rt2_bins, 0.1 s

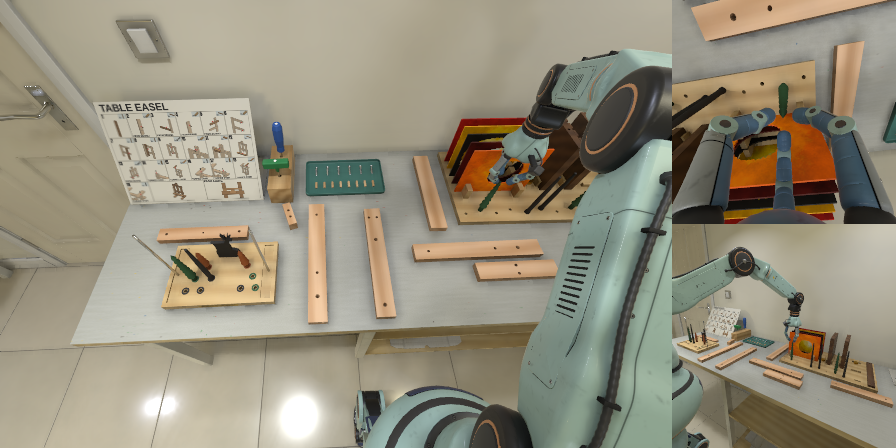R 585 -206 167, 0 0 -100, 57 82 0, 24, tips 0 -20 147, 17 10 147, -18 10 147. Base. Camera 40 213 742, 54 3 -84, 5 -100 0

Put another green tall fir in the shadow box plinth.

0 128 128 124 128 128 128 211 128 128 128 128 128 128 128 128 128 128 128 128
